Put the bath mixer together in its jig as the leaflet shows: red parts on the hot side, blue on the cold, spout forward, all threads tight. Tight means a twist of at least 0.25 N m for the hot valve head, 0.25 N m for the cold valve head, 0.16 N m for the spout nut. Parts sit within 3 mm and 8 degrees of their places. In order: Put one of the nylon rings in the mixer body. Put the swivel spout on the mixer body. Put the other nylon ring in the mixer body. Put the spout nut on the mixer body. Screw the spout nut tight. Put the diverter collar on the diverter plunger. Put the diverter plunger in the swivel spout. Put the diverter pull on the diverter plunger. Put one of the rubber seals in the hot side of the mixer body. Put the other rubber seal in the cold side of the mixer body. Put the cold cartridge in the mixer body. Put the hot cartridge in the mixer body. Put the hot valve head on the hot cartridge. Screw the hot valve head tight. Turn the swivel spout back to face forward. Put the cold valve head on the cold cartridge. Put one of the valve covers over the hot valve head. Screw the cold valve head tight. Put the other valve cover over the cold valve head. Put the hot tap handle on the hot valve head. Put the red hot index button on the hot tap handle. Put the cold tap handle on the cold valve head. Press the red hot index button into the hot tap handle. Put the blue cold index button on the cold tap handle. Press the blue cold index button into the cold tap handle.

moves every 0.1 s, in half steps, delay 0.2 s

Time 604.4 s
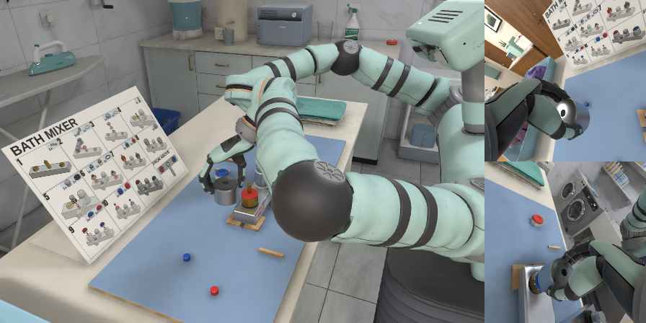C530 R519616473501600500594499534044t513511604i520568605m506568605e565560484 L489601403500600499597500525043t512489604i520434605m505432605e519561333

hold
hold
R504502501
R503506503
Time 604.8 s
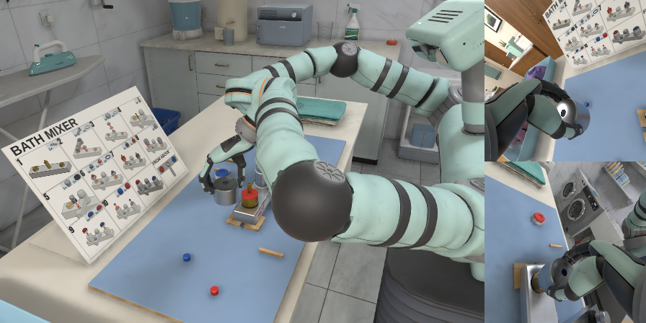C530 R519617473501600500594499534044t513511604i520568605m506568605e565560485 L489601403500600499597500525043t512489605i520434605m505432605e519561333

R503506503
R504504501
R504502499
hold
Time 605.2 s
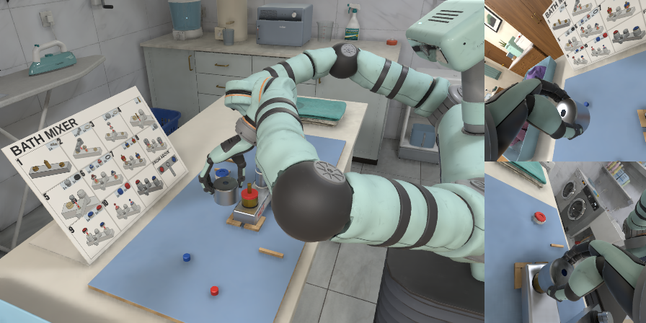C530 R518619473501600500594499534044t512511604i520568605m506568605e565561485 L489601403500600499597500525043t512489605i520434605m505432605e519561333

hold
R504502501
R504506501
R504508499
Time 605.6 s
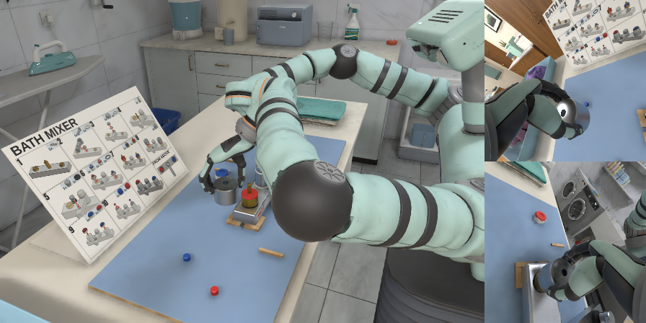C530 R518619473500600500594499534044t512511604i520568605m506568605e565562485 L489601403500600499597500525043t512489605i520434605m505432605e519561333

R504508499
hold
hold
R506498502
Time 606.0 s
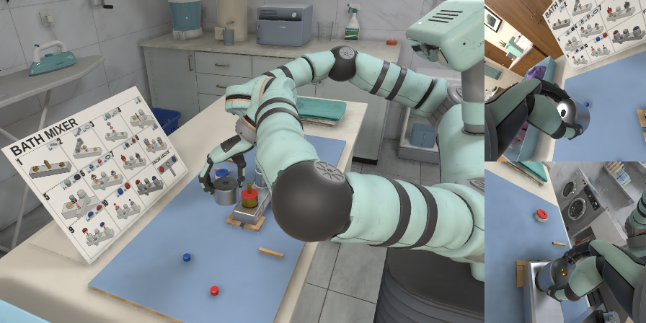C530 R518622473501600500594499534044t512511604i520568605m506568605e564563485 L489601403500600499597500525043t512489605i520434605m505432605e519561333

hold
hold
R502502501
R502508501
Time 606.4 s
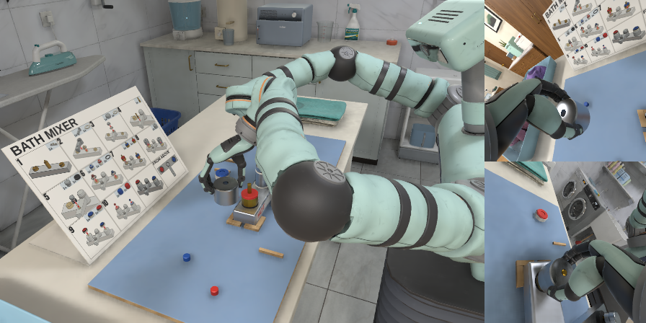C530 R519622473501600500594500534044t512511604i520568605m506568605e564563486 L489601403500600499597500525043t512489605i520434605m505432605e519561333

R504510501
R506510500
R506510500
R504508501
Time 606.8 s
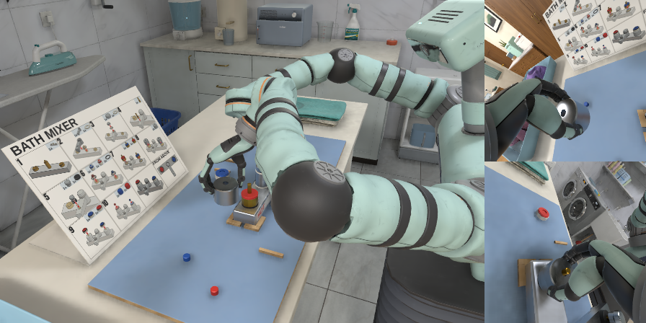C530 R518624473501600500594499534044t512511604i520568605m506568605e564565486 L489601403500600499597500525043t512489605i520434605m505432605e519561333

R504504501 Lt503483497i498507499
hold
hold
R504500501t502520497i499490499m500489498
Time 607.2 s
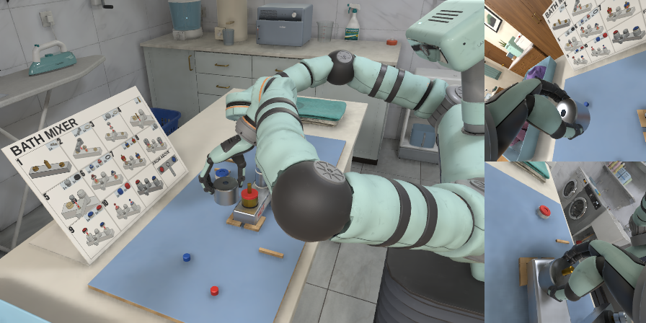C530 R519626473501600500594499534044t512511604i520568605m506568605e563566487 L489601403500600499597500525043t513489605i520434605m505432605e519561333

R504502501t502524495i499488498m500487497 Lt500484497
R504502501t502525495i499487498
R504502501
R502504501
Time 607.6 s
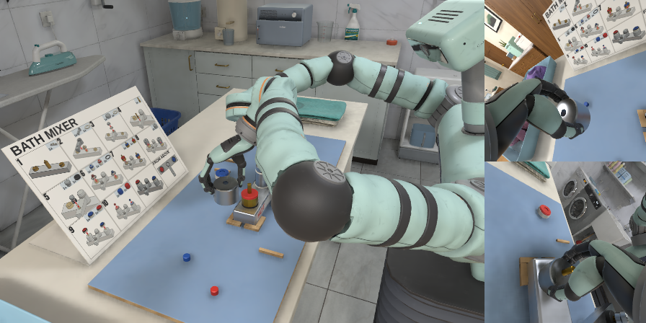C530 R519627473501600500594499534044t513511604i520567605m506568605e563566487 L489601403500600499597500525043t514488604i519434605m505432605e519561333

R502506501
hold
R502506501 Lt499484498i500507500
hold
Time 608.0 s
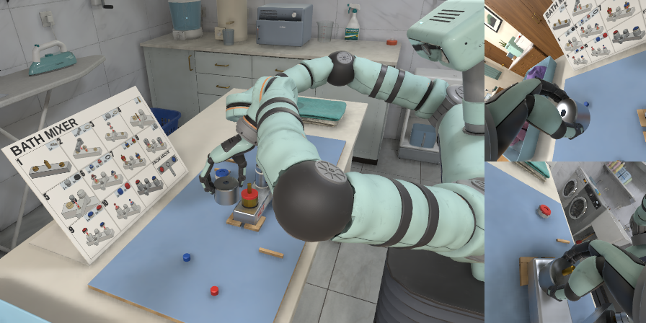C530 R519627473500600500594500534044t513511604i521567605m506567605e563567486 L489600403500600499597500525043t514488604i519434605m505432605e519561333

hold
R502504501
R502502501
R502500501
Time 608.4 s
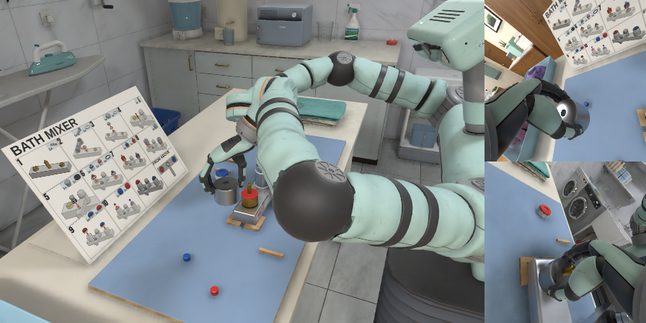C530 R519627473500600500594500534043t513511604i521567605m506567605e563567486 L489601403500600499597500525043t512489605i520434605m505432605e519561333

R502498501
R504496501
R504494499
hold
hold
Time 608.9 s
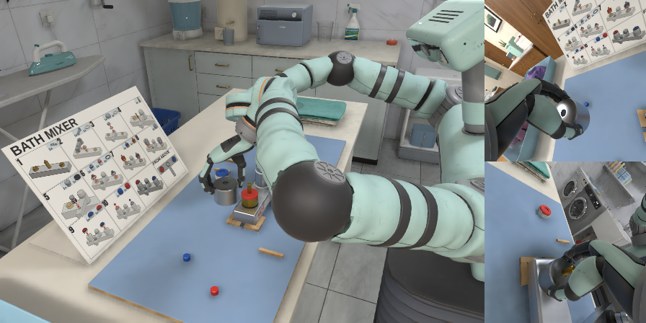C530 R518627473501600500594499534044t513511604i521567605m506567605e563567486 L489601403500600499597500525043t512489605i520434605m505432605e519561333

hold
hold
R504498501t502520497i498491499m500491498
Rt501507500i499497500m500497500
Rt500499500i500501500m500501500
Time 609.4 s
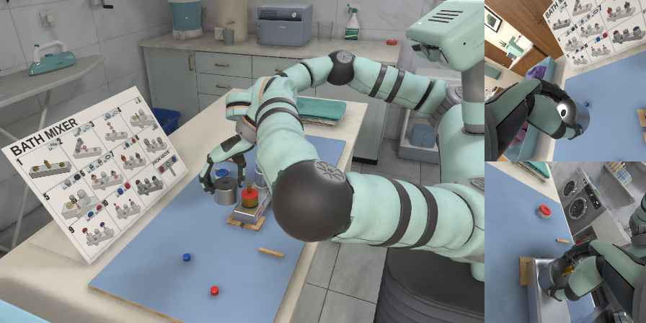C530 R518626473500600500594500534044t513511604i521567605m506567605e563566486 L489600403500600499597500525043t512489605i520434605m505432605e519561333

Rt500499500m500501500
Rt500499500i500502500m500502500
Rt500498500i500502500m500502500
Rt500494500i500505500m500505500
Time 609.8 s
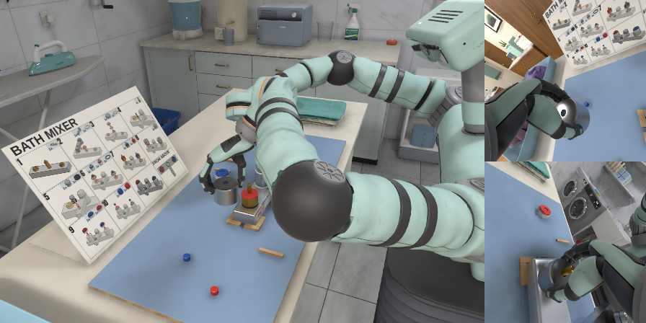C530 R518626473501600500594499534048t513508605i520569605m506569605e563566486 L489601403500600499597500525043t512489605i520434605m505432605e519561333

R504498501t500493500i500507500m500507500
Rt500495500m500505500
hold
hold
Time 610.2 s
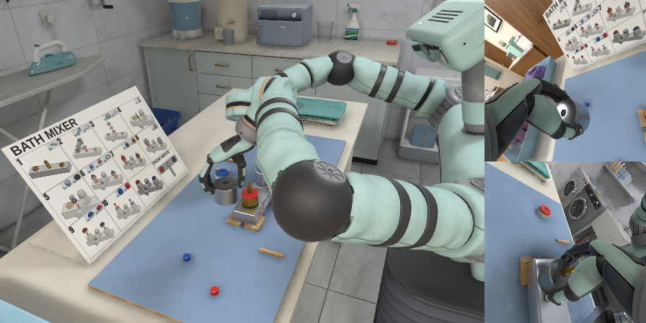C530 R518626473501600500594499534060t513503605i521575605m506575605e563566486 L489601403500600499597500525043t512489605i520434605m505432605e519561333

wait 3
R506476502
R506454500
R508450502
R512458508500498500500
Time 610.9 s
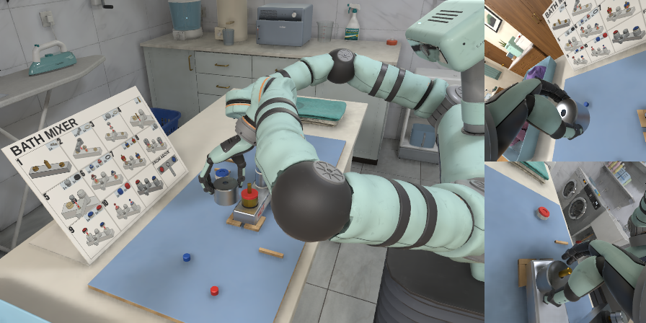C530 R519623473500600500594500534062t513501605i520576605m506576605e564565486 L489601403500600499597500525043t512489605i520434605m505432605e519561333

R518466518500492500500
R521474529500484500500
R523482534500480500500
R527486537500478500500
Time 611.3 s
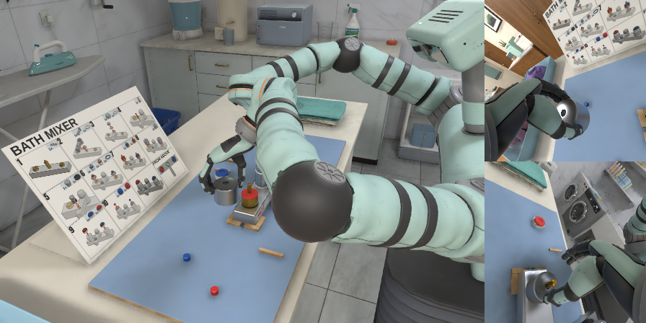C530 R521615476500600500592500538062t513501605i520576605m506576605e567558487 L489601403500600499597500525043t512489605i520434605m505432605e519561333

R528492540500474500500
R529498542500468500500m500501500 L505496504t502483498i499507499
R531502544501464498500 L512502524500496500500
R533502545501464498500i500501500 L519506547500494500500
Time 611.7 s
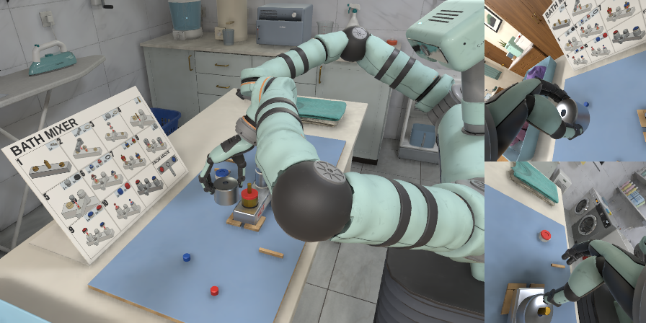C530 R526613484500600500583500555062t513501605i520576605m506576605e573553494 L489601403500600499597500525043t512489605i520434605m505432605e519561333

R533504545500464500500 L523510557500494500500
R533504545500464500500m500501500 L525510557500494500500
R531504543500464500500 L525508555500492500500
R530504540500464500500t500499500 L523510555499492502500
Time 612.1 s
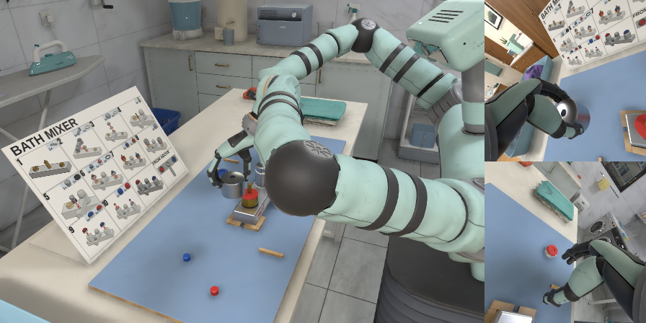C530 R532614494500600500564500576063t513501605i520577605m506577605e581549503 L493603413500600499596500529043t513489605i520434605m505432605e518559342

R530504540502466501500 L522514554499494502500
R530504540502466501500i500501500 L522520552502494501500
R530504540500464500500 L520524545502492501500
R530504538500464500500m500501500 L518526539500492500500t500483497m501508499
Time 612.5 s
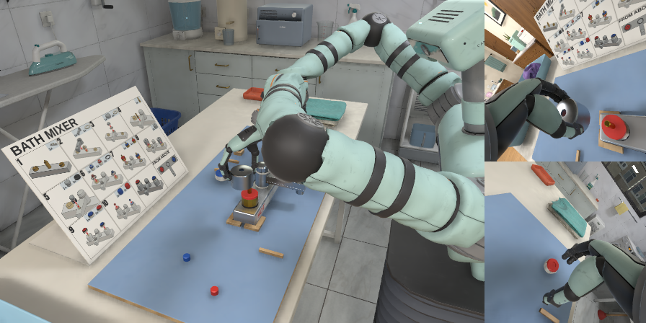C530 R539616504500600500541500591064t513501605i520577605m506578605e591547511 L497607425500600499594501535043t513489605i520434605m505432605e517557357

R529508538501466498500 L515528527
R525510535501466498500 L511528514
R522516525500466500500 L507526504502500501500
R516522517500466500500 L504524499
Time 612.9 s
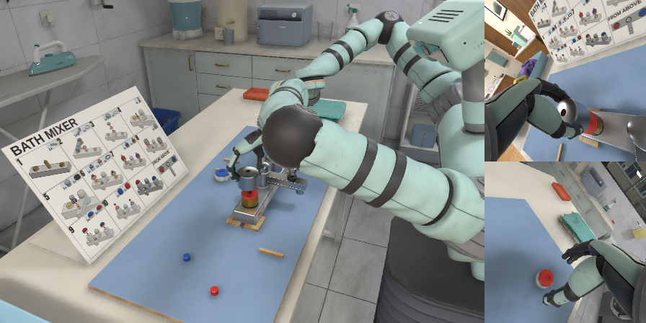C530 R545618513500600500515500599065t513500605i520578605m506578605e602548519 L500613433500600499592500539043t512488605i520434605m506431605e518558367

R511526512500466500500 L503514497
R508528507500470500500
R506528502500482500500
R504526501
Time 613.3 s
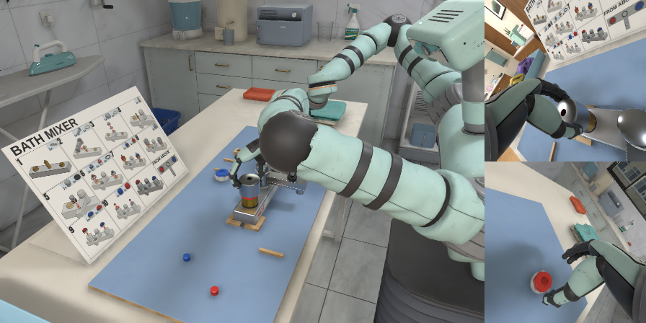C530 R547624517500600500488500599065t513500605i520578605m506579605e611551525 L501618434500600499592500539043t512488605i520434605m506431605e517560369

R502526501
R501526498
R501514496
hold
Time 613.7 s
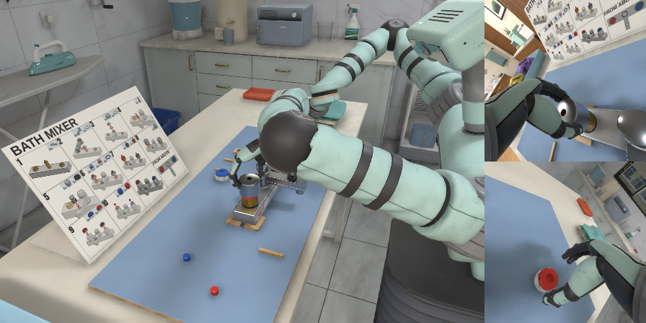C530 R548631517500600500483500599065t513500605i520578605m506579605e611554527 L501618434500600499592500539043t512488605i520434605m506431605e517560369

R502496499
hold
hold
L501498498
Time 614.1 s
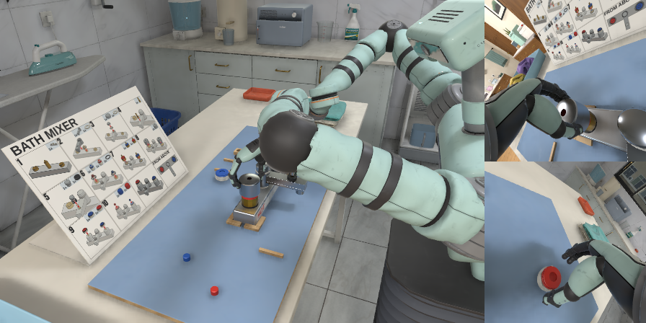C530 R548632517500600500483500599065t513500605i520578605m506579605e610555527 L501618434500600499592500539043t512488605i520434605m506431605e517560369

R499496498
L499498496
Lt502484497m499509498
R501496496
hold
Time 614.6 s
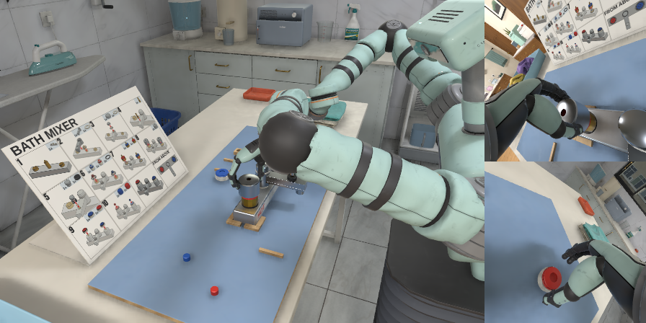C530 R547632517500600500483500599065t513500605i520578605m506579605e610555527 L501618433500600499592500539043t512488605i520434605m506431605e517561368

R501496498
L502496499
L504498499
L504498499
hold
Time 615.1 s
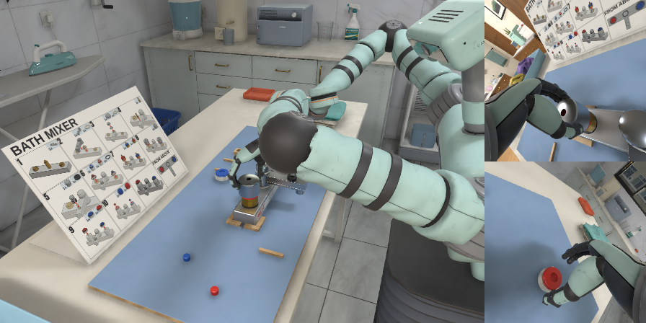C530 R547632517500600500483500599065t513500605i520578605m506579605e610555527 L501618433500600499592500539043t513488604i520434605m505431605e517561368

L502496499
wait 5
L503496497
hold
hold
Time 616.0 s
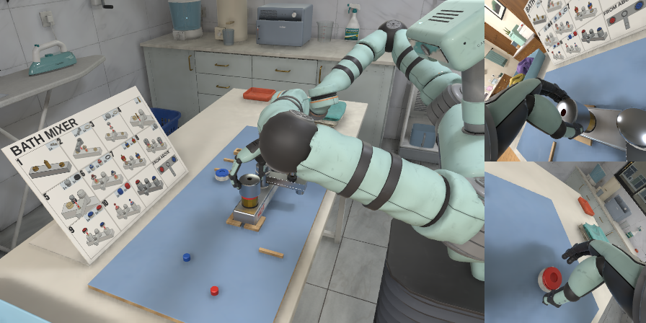C530 R547632517500600500483500599065t513500605i520578605m506579605e610555527 L501618434500600499592500539043t513488604i520434605m505431605e517561369

L501498498t500484498
L501502498
L501504498
L501504498
hold
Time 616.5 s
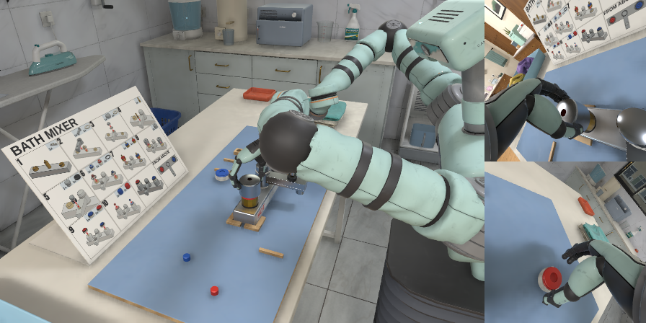C530 R547632517500600500483500599065t513500605i520578605m506579605e610555527 L501619434500600499592500539043t513488605i520434605m505431605e517561369

hold
hold
L501502498
L501508498
L501508496
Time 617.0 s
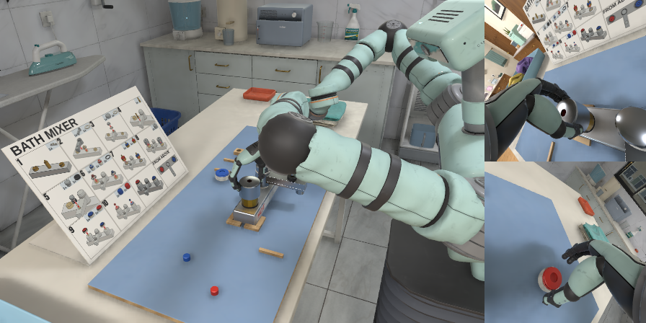C530 R547632517500600500483500599065t513500605i520578605m506579605e610555527 L501620434500600499592500539043t512488605i520434605m505431605e517561369

L503506497
L503502497
hold
hold
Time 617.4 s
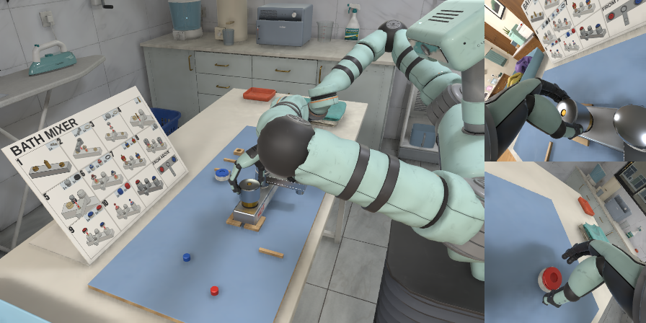C530 R547632517500600500483500599065t513500605i520578605m506579605e610555527 L501622434500600499592500539043t512488605i520434605m505431605e516563369

L501502498
L502506499
L503508497
L501508496
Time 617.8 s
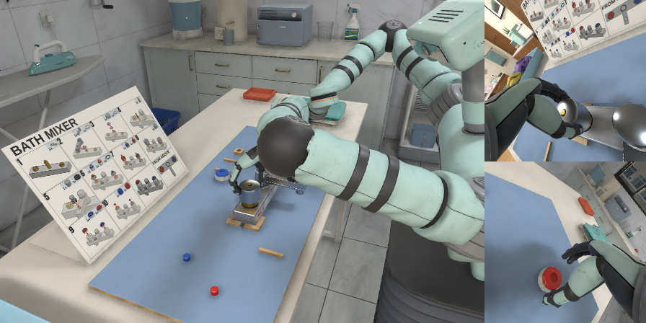C530 R547632517500600500483500599065t513500605i520578605m506579605e610555527 L501623434500600499592500539043t512488605i520434605m505431605e516563369

L501508498
L502508499
hold
hold
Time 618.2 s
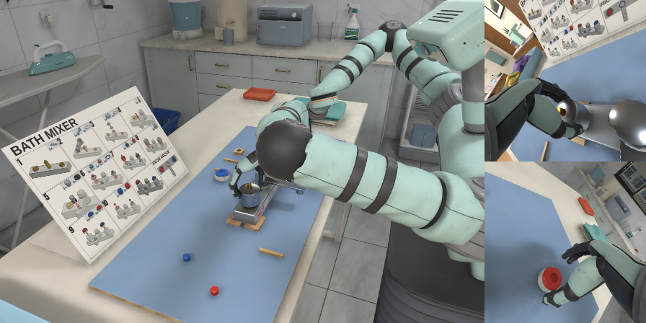C530 R547632517500600500483500599065t513500605i520578605m506579605e610555527 L501625434500600499592500539043t512488605i520434605m505431605e516564369

hold
L502500499t500479496i499509499m500511498
L502504499t500478496
L501504498t501477495i499511498m500513497
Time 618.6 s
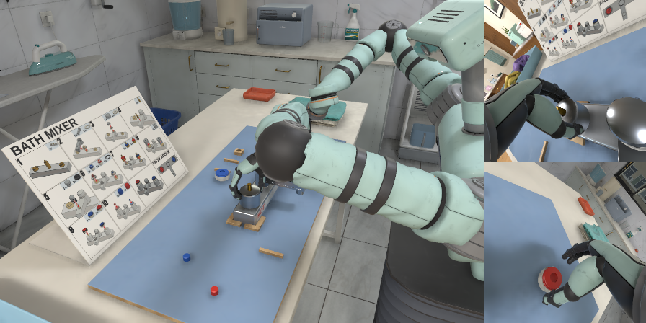C530 R547632517500600500483500599065t513500605i520578605m506579605e610555527 L501626434500600499592500539043t512488605i520434605m505431605e515565370

L501502498
L501504498
L501506498
hold
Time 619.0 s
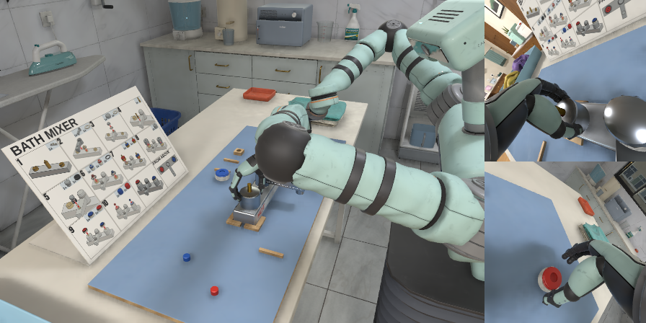C530 R547632517500600500483500599065t513500605i520578605m506579605e610555527 L501627434500600499592501539042t512488605i520435605m505432605e515566370

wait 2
R501496498 L501502498
L501498498
L501496498
L501494498
